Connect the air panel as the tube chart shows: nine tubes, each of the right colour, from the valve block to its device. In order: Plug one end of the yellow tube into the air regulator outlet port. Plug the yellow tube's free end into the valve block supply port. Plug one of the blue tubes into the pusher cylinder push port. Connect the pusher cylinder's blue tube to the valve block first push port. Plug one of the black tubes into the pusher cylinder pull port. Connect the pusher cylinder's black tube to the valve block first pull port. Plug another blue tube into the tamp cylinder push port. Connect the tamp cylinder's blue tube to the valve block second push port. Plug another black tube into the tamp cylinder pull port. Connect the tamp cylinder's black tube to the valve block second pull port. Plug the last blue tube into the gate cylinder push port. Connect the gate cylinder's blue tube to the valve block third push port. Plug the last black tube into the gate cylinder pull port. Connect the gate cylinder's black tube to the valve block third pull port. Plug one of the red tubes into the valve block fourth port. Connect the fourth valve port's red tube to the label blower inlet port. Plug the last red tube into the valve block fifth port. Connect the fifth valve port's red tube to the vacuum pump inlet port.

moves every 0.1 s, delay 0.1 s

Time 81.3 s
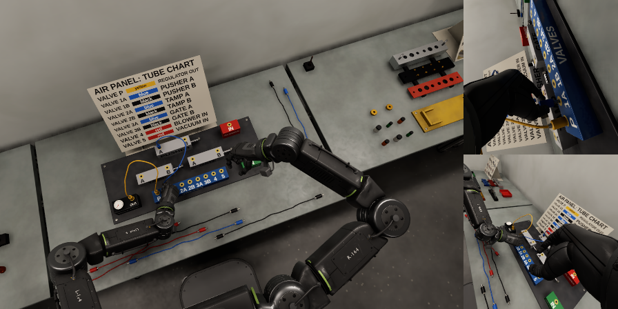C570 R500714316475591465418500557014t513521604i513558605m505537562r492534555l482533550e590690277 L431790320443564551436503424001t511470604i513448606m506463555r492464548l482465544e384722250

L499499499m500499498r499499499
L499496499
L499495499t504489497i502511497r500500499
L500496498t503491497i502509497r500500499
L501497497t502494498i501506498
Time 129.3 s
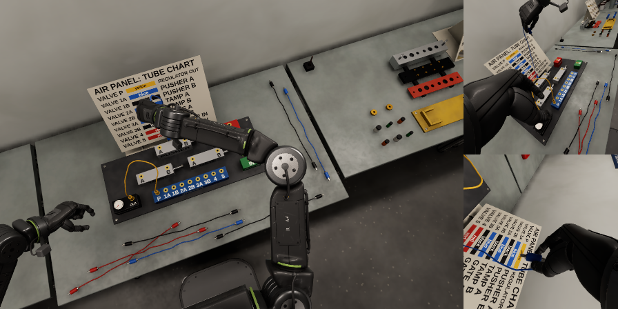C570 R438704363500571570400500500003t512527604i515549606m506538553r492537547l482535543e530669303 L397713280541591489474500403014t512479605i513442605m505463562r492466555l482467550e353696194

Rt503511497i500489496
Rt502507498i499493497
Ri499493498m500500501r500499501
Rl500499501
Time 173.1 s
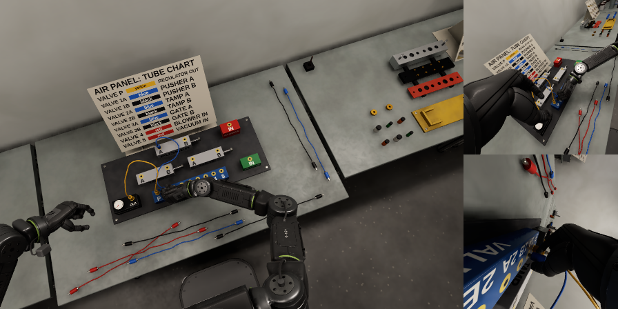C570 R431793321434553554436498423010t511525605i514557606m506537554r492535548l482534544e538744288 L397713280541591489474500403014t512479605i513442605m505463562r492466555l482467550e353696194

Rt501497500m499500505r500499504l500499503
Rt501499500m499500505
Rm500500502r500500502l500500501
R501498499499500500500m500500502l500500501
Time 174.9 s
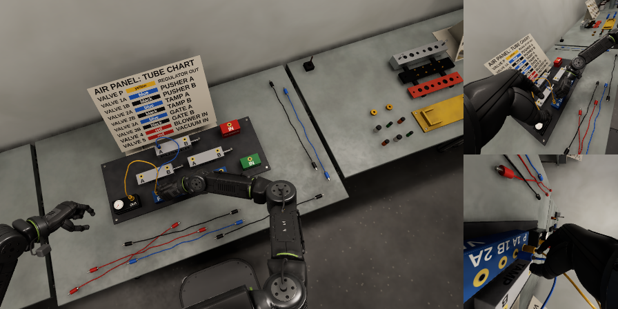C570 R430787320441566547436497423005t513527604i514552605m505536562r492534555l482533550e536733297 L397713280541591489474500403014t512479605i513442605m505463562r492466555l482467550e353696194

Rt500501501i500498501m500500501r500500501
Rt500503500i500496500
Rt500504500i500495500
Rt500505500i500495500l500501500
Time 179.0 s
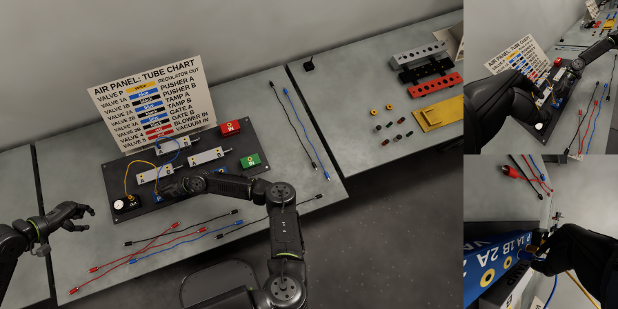C570 R430788321441566547436497423004t512528604i513551605m505537561r492534553l482533549e536734296 L397713280541591489474500403014t512479605i513442605m505463562r492466555l482467550e353696194

R513483489t500493500i499508500e516483508
R519472485499502499500e522465515
R520465484497507496500i500504500r500500501e517445522
R519462484494511494500e512440521
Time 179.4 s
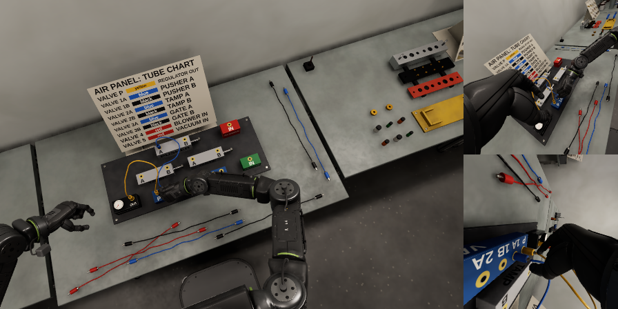C570 R434783318442566548435498424013t512521604i512557605m505537562r492534555l482533549e542724300 L397713280541591489474500403014t512479605i513442605m505463562r492466555l482467550e353696194

R514458483491515492500e511457513
R509453483487519490500
R502448485485524489500
R497446487484527489500
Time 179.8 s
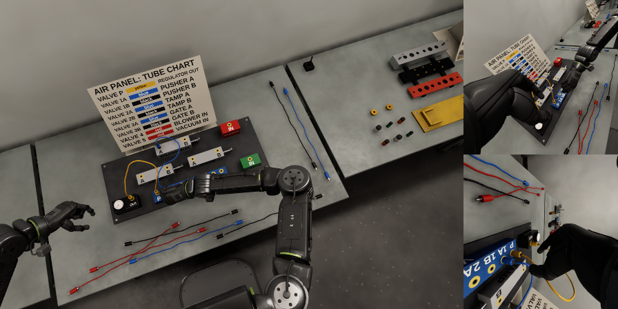C570 R438771313455575549424497435014t512521604i513558605m505537562r492534555l482533550e545714303 L397714280541591489474500403014t512479605i513442605m505463562r492466555l482467550e353696194

R493448487483528491500
R489451486482527492500
R486456483481527493500
R484460480481527494500
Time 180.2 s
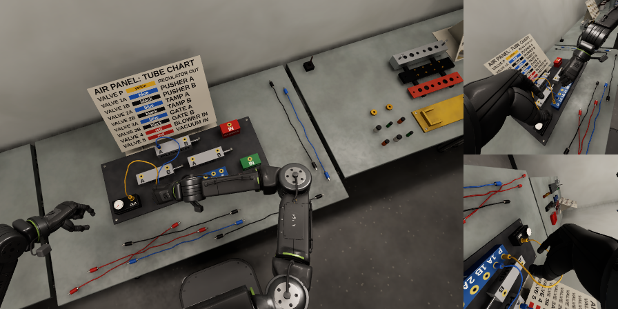C570 R437753308481589542406496465014t512521604i513558605m505537562r492534555l482533550e539710305 L397713280541591489474500403014t512479605i513442605m505463562r492466555l482467550e353696194

R481467476481527496500
R479474472481527498500e463489503
R477482470480526499500e462491501
R476489469480526501500e465496499
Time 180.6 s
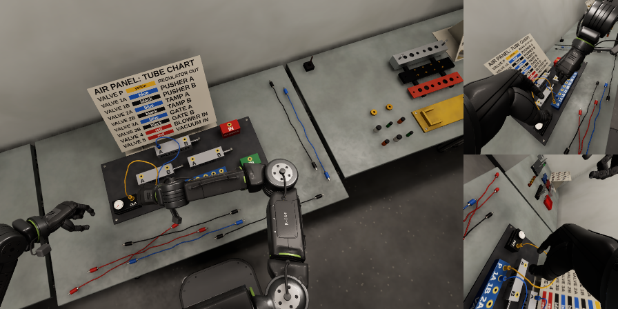C570 R430743300496597524400497497014t512521604i513558605m505537562r492534555l482533550e527706306 L397713280541591489474500403014t512479605i513442605m505463562r492466555l482467550e353696194

R476496468480527503500e466505496
R477502467480527504500e470507495
R478510469480527506500e473514493
R480518471481526507500e479515493
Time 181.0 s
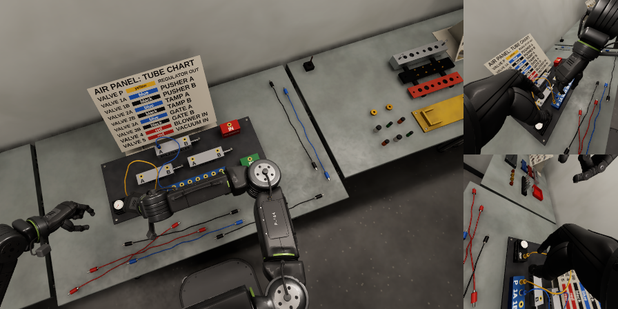C570 R423741290498600505403497524014t512521604i513558605m505537562r492534555l482533550e518707306 L397713280541591489474500403014t512479605i513442605m505463562r492466555l482467550e353696194

R484526475482526509500e485520492
R488532479483527510500e491529490
R491538483484527512500e498540487
R494542487484527513500
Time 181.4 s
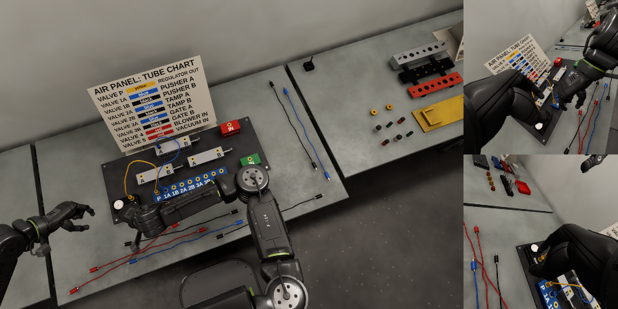C570 R415750280485598484418497557014t512521604i513558605m505537562r492534555l482533550e512717302 L397713280541591489474500403014t512479605i513442605m505463562r492466555l482467550e353696194

R496545490485527514500
R498547491487527515500
R498549491488527516500
R498551491490527517500
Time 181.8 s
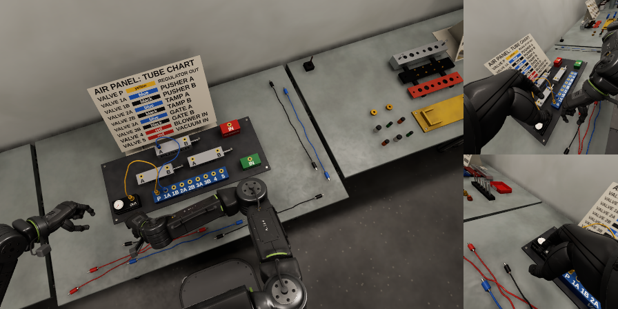C570 R413765277463590476440497580014t512521604i513558605m505537562r492534555l482533550e515735294 L397713280541591489474500403014t512479605i513442605m505463562r492466555l482467550e353696194

R498553490491526518500
R497555490493526518500
R496553490494523517500
R495548491496518513500
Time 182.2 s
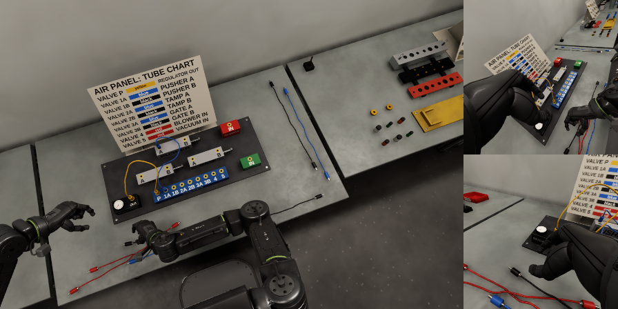C570 R410782274440578481467497594014t512520604i513558605m505537562r492534555l482533550e518754278 L397713280541591489474500403014t512479605i513442605m505463562r492466555l482467550e353696194

R496537493498512509500
R498522496e496511482
Re497504494
hold
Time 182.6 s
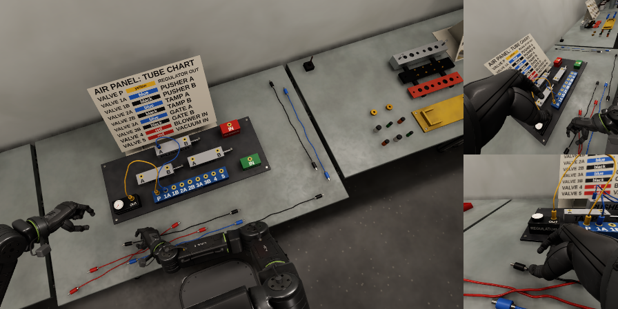C570 R408794272430571488480497598014t512520604i513558605m505537562r492534555l482533550e518759269 L397713280541591489474500403014t512479605i513442605m505463562r492466555l482467550e353696194

hold
hold
R490504497
R479509495
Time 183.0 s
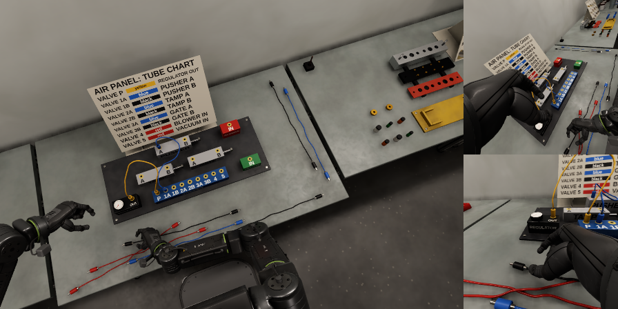C570 R408794272430571488480497598014t512520604i513558605m505537562r492534555l482533550e517760269 L397713280541591489474500403014t512479605i513442605m505463562r492466555l482467550e353696194

R471515493
R472518493500501499500e468499486
R479521495e474499487
R488521497e482499490
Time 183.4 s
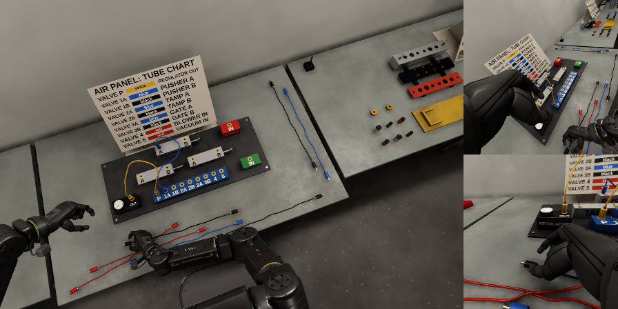C570 R398800270431571489481497598014t512520604i513558605m505537562r492534555l482533550e507760264 L397714280541591489474500403014t512479605i513442605m505463562r492466555l482467550e353697194

R496519498
R500515499
R501509499
hold
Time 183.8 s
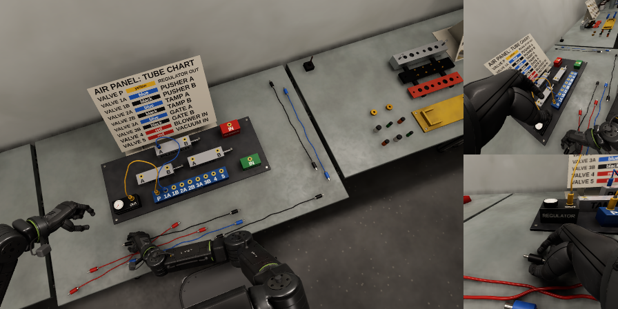C570 R397806270431571489481497598014t514521604i513558605m505537562r492534555l482533550e505760262 L397713280541591489474500403014t512479605i513442605m505463562r492466555l482467550e353696194

hold
Rt498502500i500498500
Rt498504500i500496500
hold
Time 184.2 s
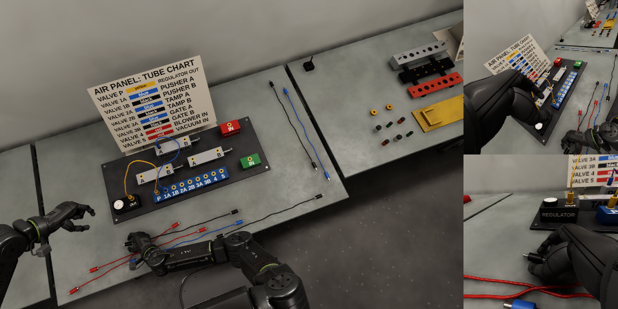C570 R397806270431571489481497598013t515522604i513557605m505537562r492534555l482533550e505760262 L397713280541591489474500403014t512479605i513442605m505463562r492466555l482467550e353697194

Rt498504500i500496500
Rt498504500i500495500
hold
Rt498504500i500494500
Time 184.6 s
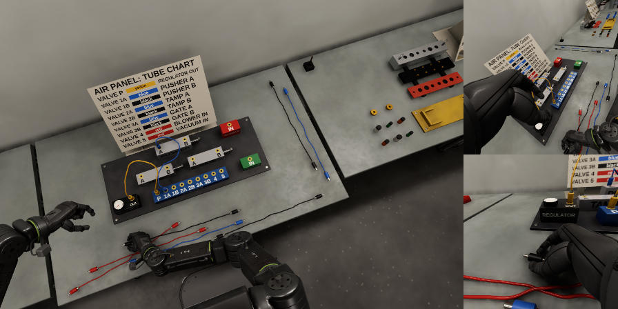C570 R397806270430571489481497598007t515526605i513554606m505537562r492534555l482533550e505760262 L397713280541591489474500403014t512479605i513442605m505463562r492466555l482467550e353697194

Rt498504500i500494500
Rt498504500i500493500
Rt498502500i500496499
Rt499507498i501490497r500500499
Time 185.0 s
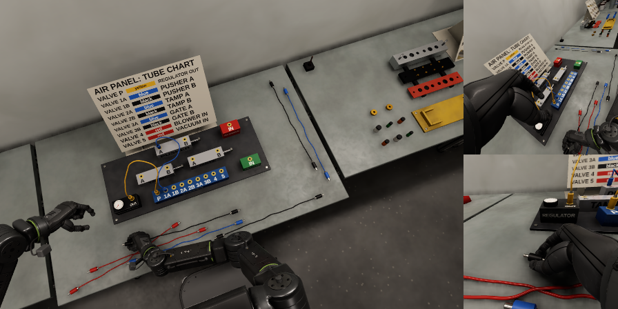C570 R397805270430571489481497598005t514527605i513552607m505537562r492534555l482533550e505760262 L397713280541591489474500403014t512479605i513442605m505463562r492466555l482467550e353697194

Rt499513495i502485494m500500497r500500497l501500498
Rt500516494i503483493
hold
R501503499i503483494m500500497r500500498l500500498
